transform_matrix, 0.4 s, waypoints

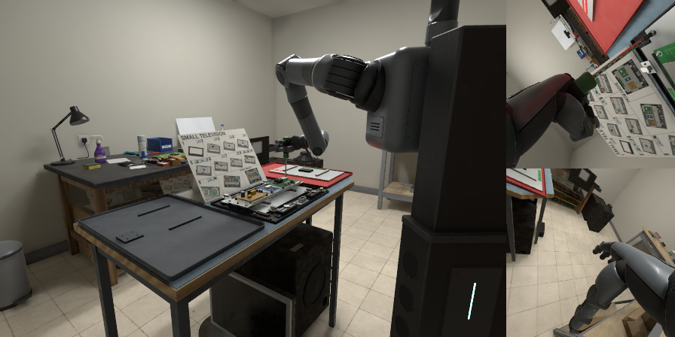R 469 -515 182, 0 0 -100, 98 21 0, 96, tips 17 -26 116, 31 121 114, 6 122 115, -20 122 111. L 572 385 178, -25 96 -12, -97 -24 9, 0, tips 23 -35 94, 25 -43 67, 6 -38 67, -13 -34 59. Base. Camera -684 453 370, 98 2 -22, 1 -100 -1
right matrix: -0.210 0.978 0.001 0.469 0.978 0.210 0.003 -0.515 0.003 0.001 -1.000 0.182; gripper: 0.096; thumb: 0.017 -0.026 0.116; index: 0.031 0.121 0.114; middle: 0.006 0.122 0.115; ring: -0.020 0.122 0.111
left matrix: -0.055 -0.967 -0.250 0.572 -0.142 -0.240 0.960 0.385 -0.988 0.088 -0.124 0.178; gripper: 0.000; thumb: 0.023 -0.035 0.094; index: 0.025 -0.043 0.067; middle: 0.006 -0.038 0.067; ring: -0.013 -0.034 0.059
base: 0.000 0.000 0.000

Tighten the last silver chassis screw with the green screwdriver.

right matrix: -0.210 0.978 0.001 0.469 0.978 0.210 0.002 -0.514 0.002 0.001 -1.000 0.183; thumb: 0.016 -0.030 0.114; index: 0.030 0.121 0.114
left matrix: -0.115 -0.976 0.187 0.603 -0.089 0.198 0.976 0.385 -0.989 0.096 -0.110 0.176; thumb: 0.023 -0.036 0.094; index: 0.025 -0.045 0.064; middle: 0.006 -0.040 0.062; ring: -0.013 -0.034 0.055
